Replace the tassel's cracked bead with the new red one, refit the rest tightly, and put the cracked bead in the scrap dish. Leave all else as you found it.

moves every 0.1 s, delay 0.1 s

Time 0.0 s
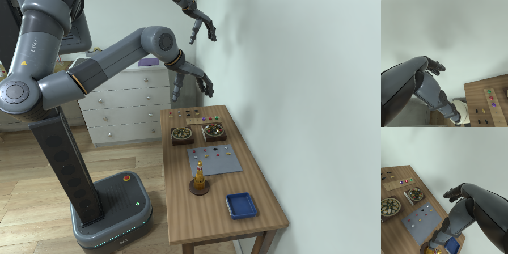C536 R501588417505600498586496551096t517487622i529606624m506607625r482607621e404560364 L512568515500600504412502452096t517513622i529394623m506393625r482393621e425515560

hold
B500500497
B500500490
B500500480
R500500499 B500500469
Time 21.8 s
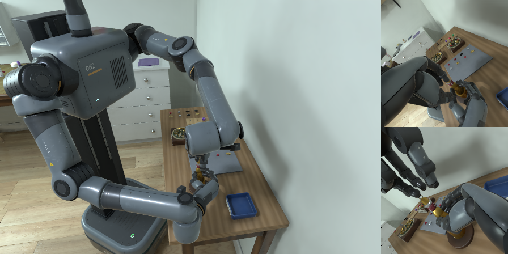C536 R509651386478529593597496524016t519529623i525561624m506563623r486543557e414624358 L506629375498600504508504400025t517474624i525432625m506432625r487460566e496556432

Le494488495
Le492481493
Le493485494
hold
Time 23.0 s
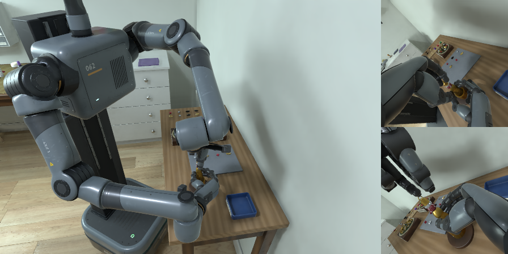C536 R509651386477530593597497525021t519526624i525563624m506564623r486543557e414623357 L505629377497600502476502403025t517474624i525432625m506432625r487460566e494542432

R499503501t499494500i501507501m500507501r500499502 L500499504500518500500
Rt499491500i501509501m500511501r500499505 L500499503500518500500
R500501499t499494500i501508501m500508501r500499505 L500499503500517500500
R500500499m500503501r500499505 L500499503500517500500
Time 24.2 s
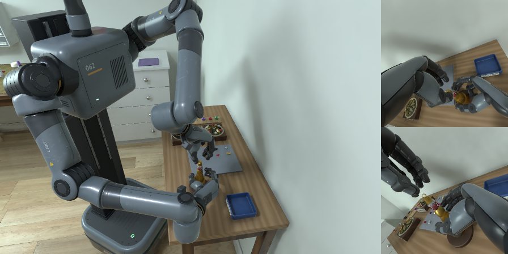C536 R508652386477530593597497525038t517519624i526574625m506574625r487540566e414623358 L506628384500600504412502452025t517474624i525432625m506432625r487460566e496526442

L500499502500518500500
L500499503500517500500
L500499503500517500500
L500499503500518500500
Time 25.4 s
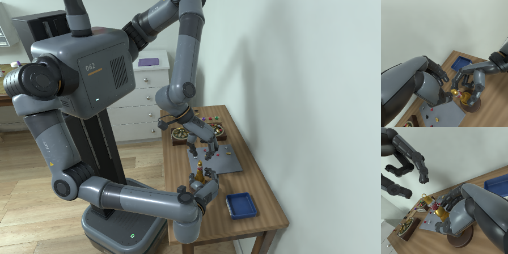C536 R508652387477530593597497525038t517519624i526574625m506574625r487540566e414624358 L508628390503600503405502531025t517474624i525432625m506432625r487460566e500516457

L500499503500518500500
L501499503500517500500
L500500502499510500500
hold
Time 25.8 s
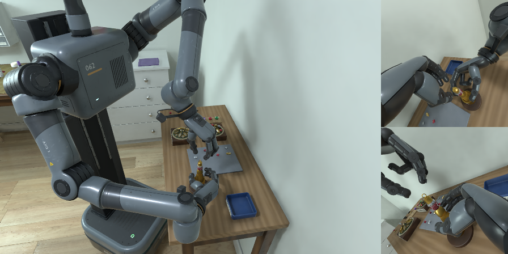C536 R508652387477530593597497525038t517519624i526574625m506574625r487540566e414623358 L509628391504600502415502552025t517474624i525432625m506432625r487460566e501514462

L500500500500500500500
hold
hold
R501499498t500503500i500497500m500497500 L499506497
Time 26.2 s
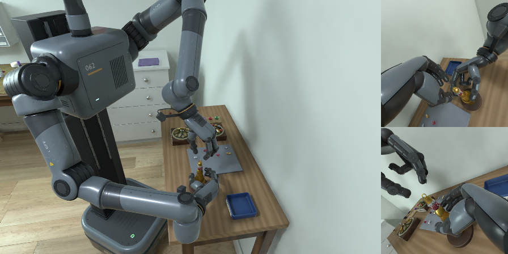C536 R508652386477530593597497525038t517519624i526574625m506574625r487540566e414623358 L509628391504600502415502552025t517474624i525432625m506432625r487460566e501514462

R502498496t500506500i500495500m500495500 L497513494
R501498496501500500500m500494500 L497517495
Rt500505500i500495500m500494500 L498517497
R500500500t500504500i500495500m500494500 L499513499
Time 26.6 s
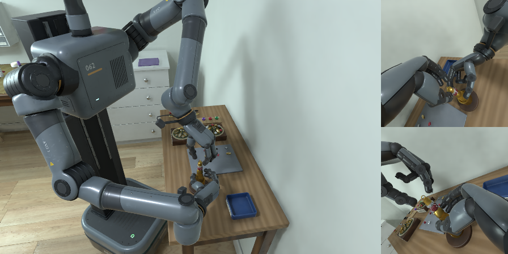C536 R509651385477529593597497525027t517525624i526569625m506568625r487540566e415623357 L508634389504600502415502552025t517474624i525432625m506432625r487460566e502518458

Rt500504500i500495500m500494500 L499510500
Rt500504500i500495500m500494500 L500505500
Rt500499500i500495500m500499500
Rt500499500i500495500m500500499
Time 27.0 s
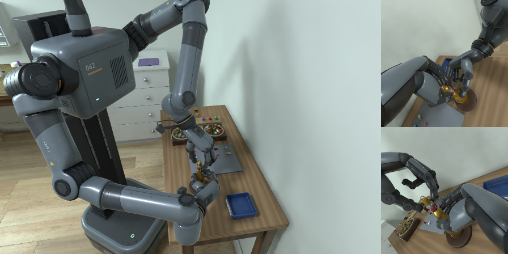C536 R509651385477529593597497525020t517527624i525563625m506564626r487540566e415623357 L508637389504600502415502552025t517474624i525432625m506432625r487460566e502520456

Ri500495500
Rt501514496i500495498m500492497r500500499 Lt500498500i500503500m500503500
Rt503527491i499490496m500486495r500500497 L499500501500498500500t500496500i499506500m500505500
Rt504536486i499486494m500483493 L498500501500496500500t500495500m500505500
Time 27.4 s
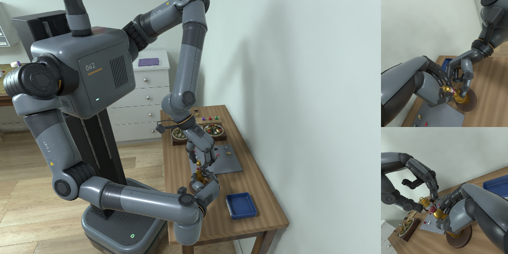C536 R509651385477529593597497525017t517528623i525561624m506562624r487540565e415623357 L508637389504600502414502551021t517472624i525435625m506434625r487460566e502520456

Ri499485494r500500497 Lt500495500i499506500m500505500
Rt504532487m500483492r500500497 Lt500495500i499506500m500505500
Lt500495500i499506500m500505500
Rr500500497 Lt500495500i499506500m500505500
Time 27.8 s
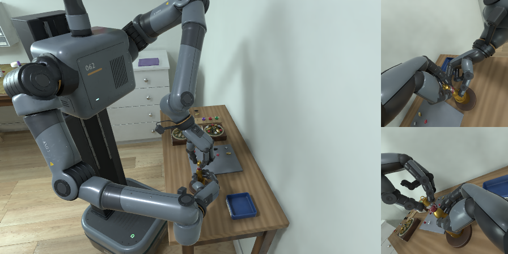C536 R509651385477529593597497525016t517529623i525561624m506562625r487540562e415623357 L507637389504600502413502549010t517467624i525441625m506441625r487460566e502520456

Lt500500499i500501500m500505500
Rt503532487r500500497 Lt500500499i500501499m500505500
Lt501491498i499507498m500503499
L500500500500497500500t502478493i499513496m500506496r500500498
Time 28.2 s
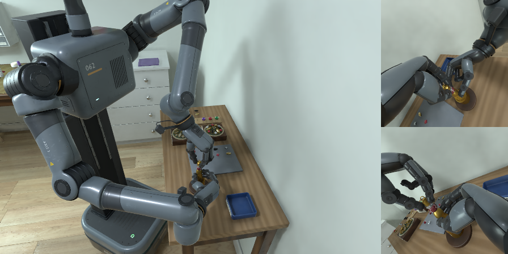C536 R509651385477529593597497525016t517529623i525561624m506562625r487540559e415623357 L507637389504600502413502549008t517467624i524442625m506445625r487460566e502520456

Rr500501499 L500500500500481500500t503473490i499516494m500509494r500500497
L500500499500463500500e492509477
L500500499500455500500t504474490i499516494m500512494r500500497
Rr500501499 L499499499500455500500t506471487i499516493m500513493r500500497
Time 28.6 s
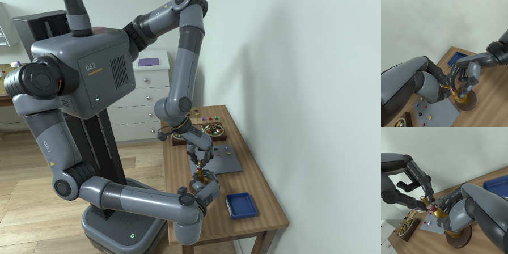C536 R509651385477529593597497525016t517529623i525561624m506562625r487541558e415623357 L506637389502600503400502505004t515465624i524444625m506444625r487460563e500524448

L500499500500454501500t507468485i499518492m500515492
L500500500500457501500t507467484i498519492m500516491r500500497
L500500500500474500500
Lr500499497
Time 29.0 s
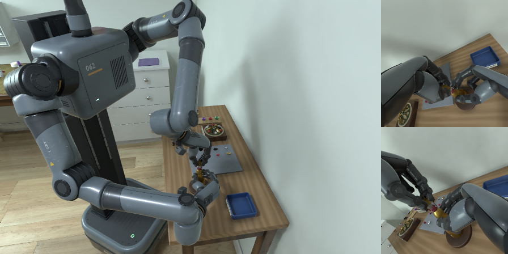C536 R509651385477529593597497525016t517529623i525561624m506562625r487542557e415623357 L504637387500600504414502449004t515464623i524444625m506444625r487460560e498532441

Lt507470487i499518493m500515492
L499499500500500501500t506476491i499514494m500512494r500499498
Lr500499498
hold
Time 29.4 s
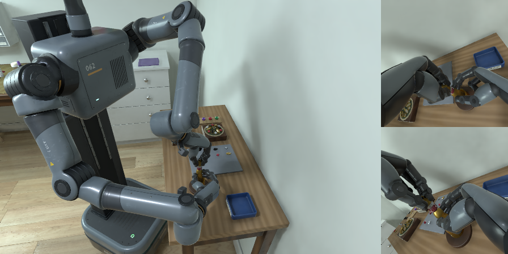C536 R509651385477530593597497525016t517529623i525561624m506562625r487542557e415623357 L504637387500600504414502448004t516464624i524444625m506444625r487458557e498532440

L500500500r500499499
hold
L500499500500489500500t505478491i499513495m500510494
L501499500500468500500t505479492m500509495
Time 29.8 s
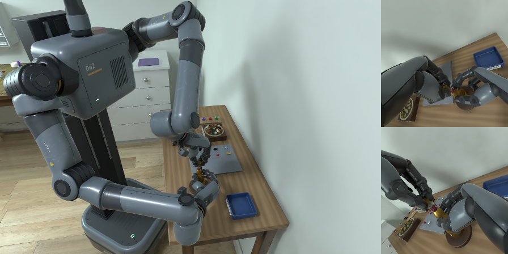C536 R509651385477530593597497525016t517529623i525561624m506562625r487542557e415623357 L504637387500600504418502443004t516464624i524444625m506444625r486457556e498533440

L501500500499454500500m500510495
L501500500499450500500t505477492
L500499500500450500500t505476490i499514494m500511494
L500499501500450501500t505475490i499515494e504526498
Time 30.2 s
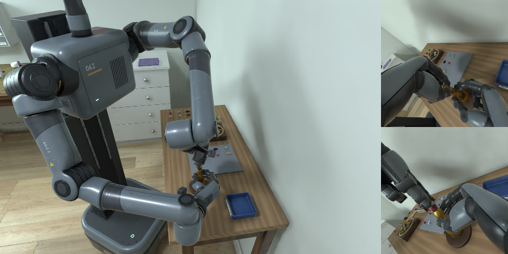C536 R509651385477529593597497525016t517529623i525561624m506562625r487542557e415623357 L504637384497600503477502403004t516464624i524443625m506444625r486457556e499545436

L500500501499450501500t505476490
L501500500499450500500
L501500501500450500500
L501500501500450500500
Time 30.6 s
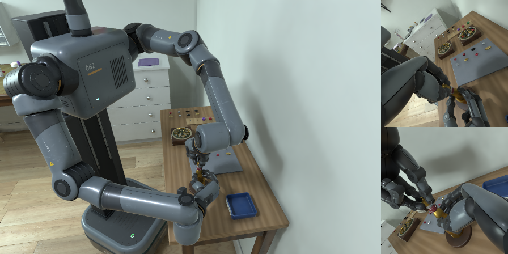C536 R509651385477529593597497525016t517529623i525561624m506562625r487542557e415623357 L506637382496600500551502414004t517464624i524443625m506444624r486457556e503555440

L501499501500450500500e518504525
L500500501499450500500t505477491i499515494
L500500501499449500500
L500499502499450500500
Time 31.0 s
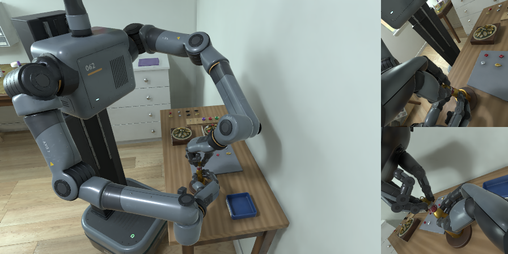C536 R509651385477529593597497525016t517529623i525561624m506562625r487542557e415623357 L509637382497600497597502474004t517464624i524443625m506444624r486457556e511556453

L500500502500450500500
L500500501500449500500
L499499501499449499500
L499499501499450499500
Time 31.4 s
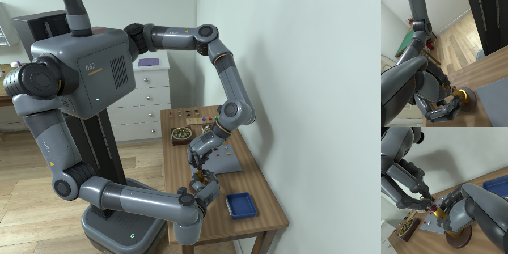C536 R509651385477529593597497525016t517529623i525561624m506562625r487542557e415623357 L512637384500600497587501549004t518464624i524443625m506444624r486457556e517552473

L499499501499461500500
L499499500499482500500
L499499500499496499500t503478491m500509495
Lt502481493i499514495m500508496
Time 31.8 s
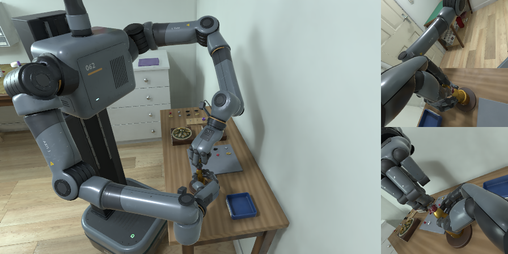C536 R509651385477529593597497525016t517529623i525561624m506562625r487542557e415623357 L512637386501600496564502577004t518464624i524443625m506444624r486457556e518549481

Lt502484495i499512496m500507497
Lt501492498i499506498m500503499
Lt501500500i500501500m500501500
Lt501500500i500499500m500499500
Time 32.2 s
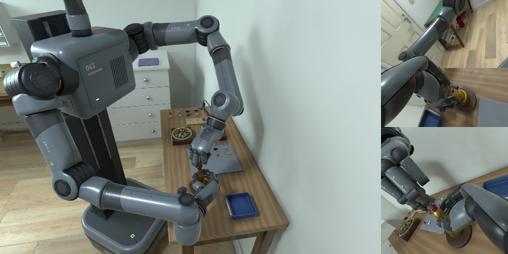C536 R509651385477529593597497525016t517529623i525561624m506562625r487542557e415623357 L511637386501600496565502576006t517465624i524442626m506444625r486457556e518549481

Lt501501500i500498500m500498500
Lt500501499i500498499m500497499
Rt503531487m500482491r500501500 Lt500502499i500498499m500497499
Lt500508500i501491499m500491500r500501504
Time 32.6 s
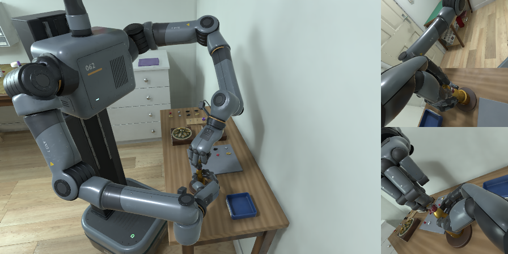C536 R509651385477529593597497525016t517529623i525561624m506562625r487542557e415623357 L512637386502600496565502576010t518467624i525440625m506441624r486457556e518548481

Lt499507500i501492499r500501505
Lt499504500i500495500m500495501r500500506
Lr500501506
L500500500500511500500i500501500r500501505e500503492
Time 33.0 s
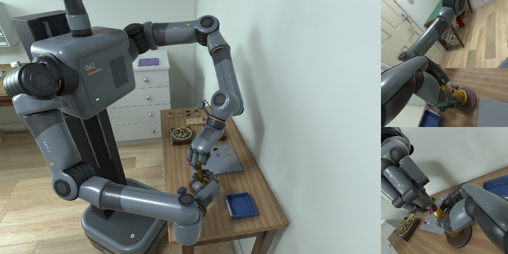C536 R509651385477529593597497525016t517529623i525561624m506562624r486543557e415623357 L511637386502600496565502576023t517473624i525433625m506434625r487458563e518548481

L500501500500532500500r500501504
L501501499500546500500r500501502
L501500499501550500500
L500500499501550500500
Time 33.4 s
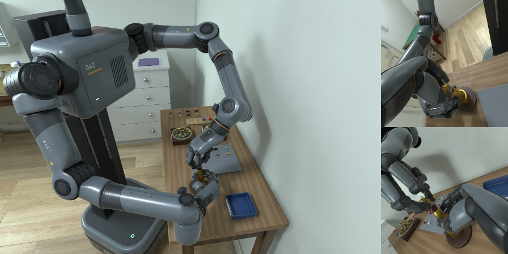C536 R509651385477529593597497525016t517529623i525561624m506562624r486543557e415623357 L511637384499600496596502526022t517473624i525434625m506434625r487460566e516554468

L499499499500551500500
L500499499500550499500
L500500499501550499500
L500500499501551499500e478496461
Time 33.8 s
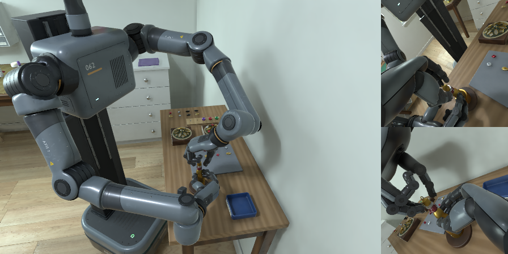C536 R509651385477529593597497525016t517529623i525561624m506562624r486543557e415623357 L509637382496600497588502452022t517473624i525434625m506434625r487460566e509557449

L500500499501551499500
L500500499501550499500
L499500500500550499500
L499499500500551500500
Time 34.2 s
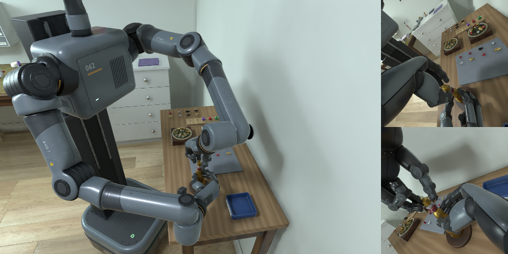C536 R509651385477529593597497525016t517529623i525561624m506562624r486543557e415623357 L506637382496600500531501405022t517473624i525434625m506434625r487460566e501552438

L500499500501551499500
L500500499500550499500
L499500500500550500500e495470502
L500500500500550500500
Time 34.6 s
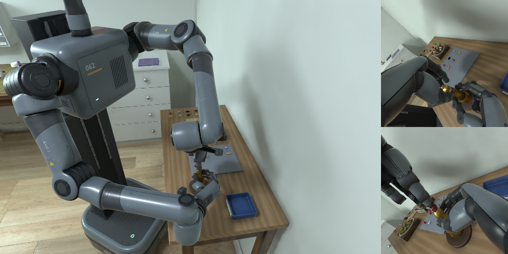C536 R509651385477529593597497525016t517529623i525561624m506562624r486543557e415623357 L504637385497600503455501411022t517473624i525434625m506434625r487460566e499541437

L500499500500550499500
L499499500500550499500
L499499500500550500500
L499500501500550500500
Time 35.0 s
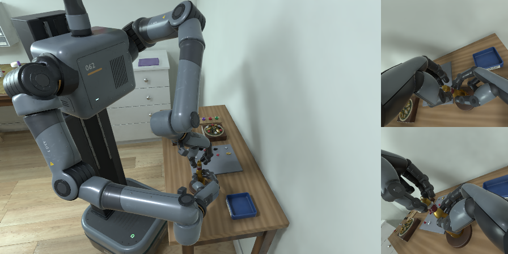C536 R509651385477529593597497525016t517529623i525561624m506562624r486543557e415623357 L505637387500600504406502467022t517473624i525434625m506434625r487460566e499529443

L500500501500549500500e504477523
L500499501500549500500
L499499501500549500500
L499500501500538500500
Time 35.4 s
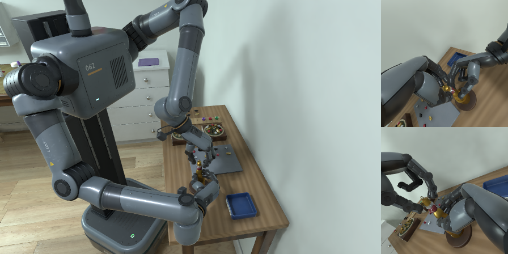C536 R509651385477529593597497525016t517529623i525561624m506562624r486543557e415623357 L507637389503600503409502542022t517473624i525434625m506434625r487460566e502521454

L500500501500518500500
hold
hold
hold
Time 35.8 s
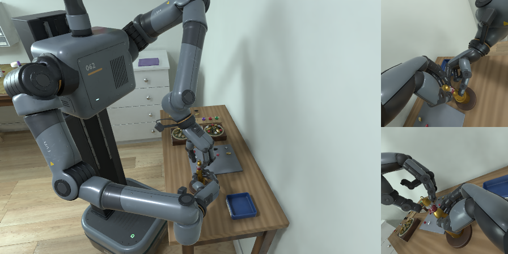C536 R509651385477529593597497525016t517529623i525561624m506562624r486543557e415623357 L507637389504600502417502556022t517473624i525434625m506434625r487460566e503520457

L501500500499497501500t500495500i500505500m500506500
L501500500500496501500
L500500499500497500500m500506499
Lt500496500i500505500m500506499
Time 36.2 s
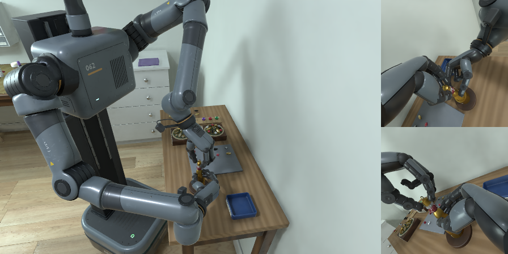C536 R509651385477529593597497525016t517529623i525561624m506562624r486543557e415623357 L507637389503600502415502553013t517468624i525438625m506440625r487460566e503520457

Lt500496500i500505500m500506500
Lt500496500i500505500
Lt500501500i499505500m500499500
L500500500500497500500t500496499i500502500m500503499
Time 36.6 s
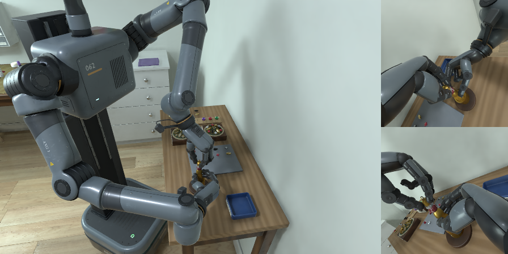C536 R509651385477529593597497525016t517529623i525561624m506562624r486543557e415623357 L507637389503600502415502552008t517467624i524442625m506443625r487460566e503520457

L500500500500479500500t501489496i500504498m500506497r500500498
L500500499500460500500t501484495i500505497m500508496r500500497e492510475
L500500499500452500500t502485495i500506497
L500499499500450500500t502484495i499507498m500508496r500500497
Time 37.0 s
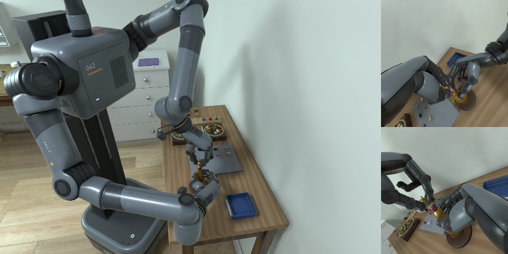C536 R509651385477529593597497525016t517529623i525561624m506562624r486543557e415623357 L506637388502600503400502505006t517465623i524443624m506444625r487460564e500524448

L500499499500450500500t502483494i499507497m500509495r500500497
L500499500500450500500t502482494i499508497m500510495
L500499500500450500500r500500497
L501499500500449500500
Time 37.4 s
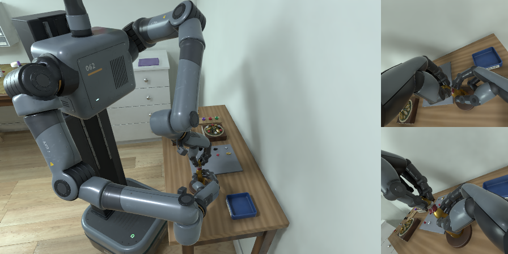C536 R509651385477529593597497525016t517529623i525561624m506562624r486543557e415623357 L504637386499600503424502435005t517465623i524443624m506444625r487460561e499535439

L501500499500450501500
L500500500500451501500r500499498e500525492
Rt503530488m500481490 L500499501500451500500
L501499501500450500500
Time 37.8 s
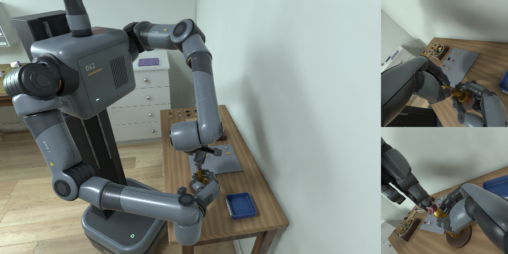C536 R509651385477529593597497525016t517529623i525561624m506562624r486543557e415623357 L505637383497600502490502400005t517465623i524443624m506444625r487459558e499547436

L501500501500451500500r500499499
L501500501499451500500
L500499501499450500500
L500499501500451500500r500499499
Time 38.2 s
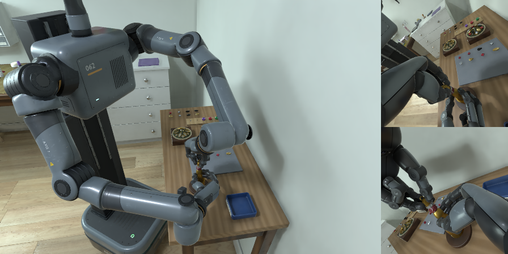C536 R509651385477529593597497525016t517529623i525561624m506562624r486543557e415623357 L507637382496600499562502422005t517465623i524443624m506444625r487458557e504555441

L500500501500451500500
L500500501499450500500
L500500501499451500500e520494541
L500500501500451500500
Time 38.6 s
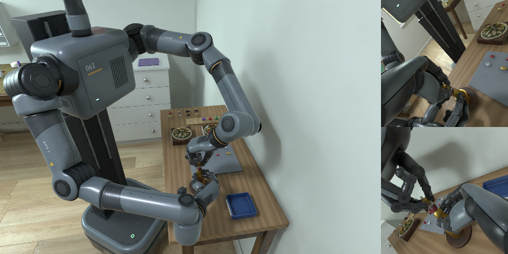C536 R509651385477529593597497525016t517529623i525561624m506562624r486543557e415622357 L510637382498600497599502485005t517465623i524443624m506444625r486457557e512556456

L500500501500450500500
L499499501499450500500
L499499501499451499500
L499499500499454499500
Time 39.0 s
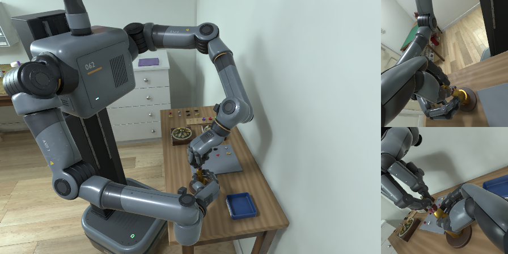C536 R509651385477529593597497525015t517529623i525561624m506562624r486543557e415622357 L511637385501600497582501557005t517465623i524443624m506444625r486457557e518551475

L499499500499471500500
hold
Lt501486495i499507497m500508496
Lt501489496i500506498m500507497
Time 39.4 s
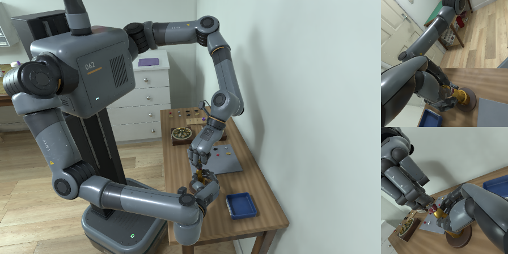C536 R509651385477529593597497525015t517529623i525561624m506562624r486543557e415622357 L512637386501600497565502576005t517465623i524443624m506444625r486457557e518549481

Lt500491498i500504499m500505498
Lt500497499i500502499m500502499
Lt500501500i500500499m500499500
Li500499500
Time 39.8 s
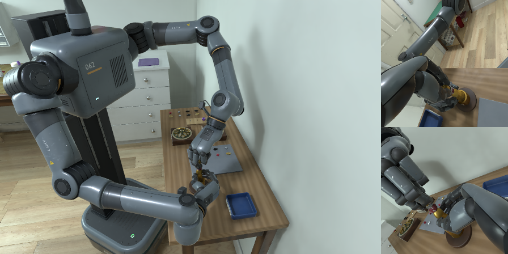C536 R509651385477529593597497525015t517529623i525561624m506562624r486543557e415622357 L511636386501600496565502576007t517466624i524442624m506443625r486457557e518549481

Lt500501500i500498500m500498500
Lt500502500i500498500m500497500
Lt500506500i501495500m500492500r500501502
Lt500507500i501493500m500492500r500501505
Lt500504500r500501505
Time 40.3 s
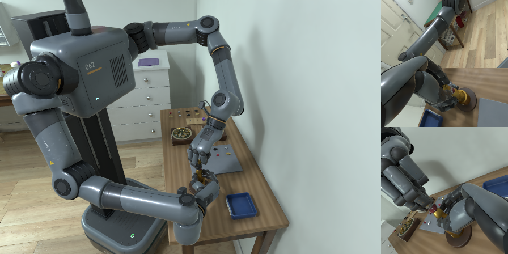C536 R509651385477529593597497525015t517529623i525561624m506562624r486543557e415622357 L511636386501600496565502576019t517471624i525437624m506436625r487458558e518549481

Li500497500m500498500r500501505
L499500500500503500500r500501505
L500500500500521500500r500501505
L501501500500540500500e498513471
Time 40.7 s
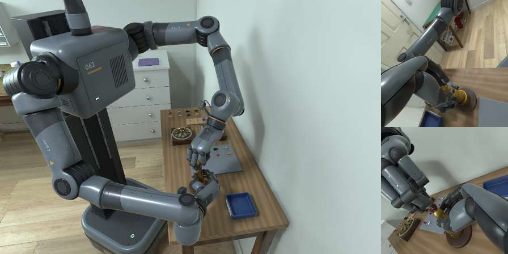C536 R509651385477530593597497525015t517529623i525561624m506562624r486543557e415622357 L511636385501600496574502567023t517473624i525434624m506434625r487460565e518550478

L501501500500549500500
L500500499500551500500
L499499499501551500500
L500499499501550499500
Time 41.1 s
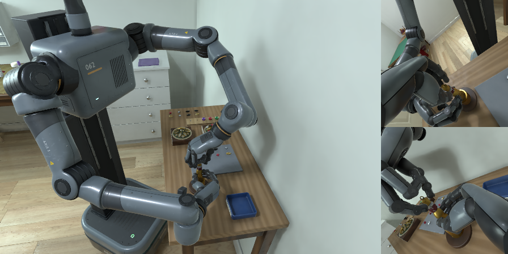C536 R509651385477529593597497525015t517529623i525561624m506562624r486543557e415622357 L510637383498600496600502498023t517473624i525434624m506434625r487460567e514556460

L500500499500550499500
L500500499500551500500
L500499500501551499500
L500499500501551499500
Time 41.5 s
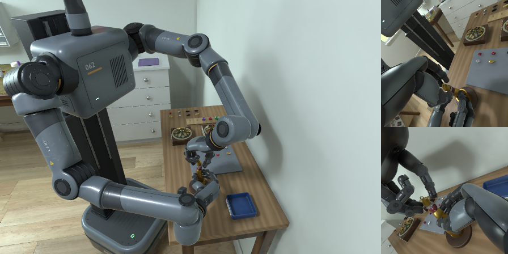C536 R509651385477529593597497525015t517529623i525561624m506562624r486543557e415622357 L507637382495600498571502429023t517473624i525434624m506434625r487460567e506556444

L500500499501551499500
L500500499500550499500e486480483
L499500500500551499500
L499499500501551499500
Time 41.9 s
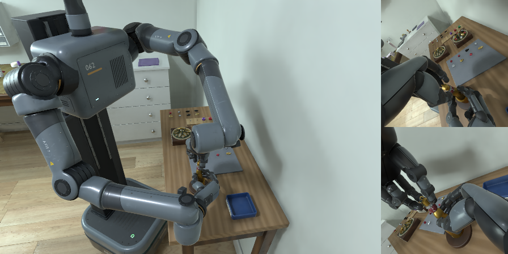C536 R509651385477529593597497525015t517529623i525561624m506562624r486543557e415623357 L505637383496600501501501400023t517473624i525434624m506434625r487460567e500549437

L500499500500550499500
L500499500500550500500
L499499500500550500500
L499499500500550499500
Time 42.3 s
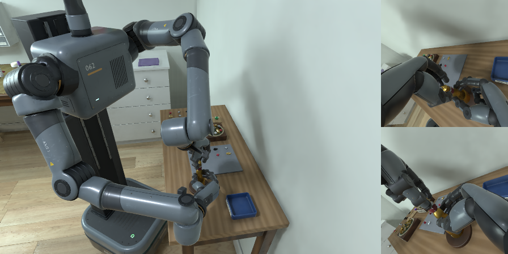C536 R509651385477529593597497525015t517529623i525561624m506562624r486543557e415623357 L504637386498600504431501428023t517473624i525434624m506434625r487460567e499537439

L499499500500550499500e500472514
L499500500500550500500
L499500501500549500500
L500500502500549500500
